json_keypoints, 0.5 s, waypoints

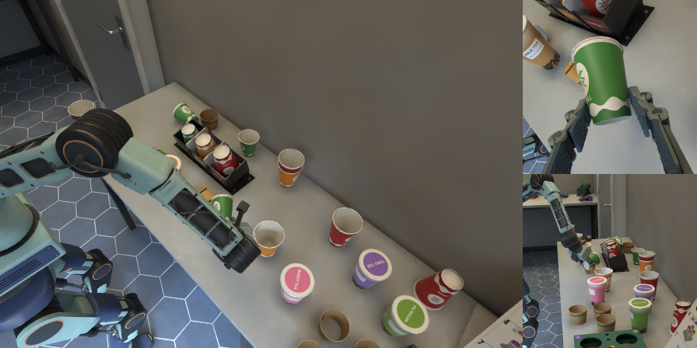R 465 -290 103, 33 62 -71, 76 -63 -19, 53. Base. Camera 175 -659 915, 49 40 -78, 69 -72 6
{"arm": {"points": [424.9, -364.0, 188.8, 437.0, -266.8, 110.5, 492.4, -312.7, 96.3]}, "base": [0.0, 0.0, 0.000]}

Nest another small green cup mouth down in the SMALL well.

{"arm": {"points": [474.7, -268.0, 281.5, 486.9, -160.9, 217.4, 512.6, -213.9, 174.9]}, "base": [-0.1, 0.1, 0.000]}
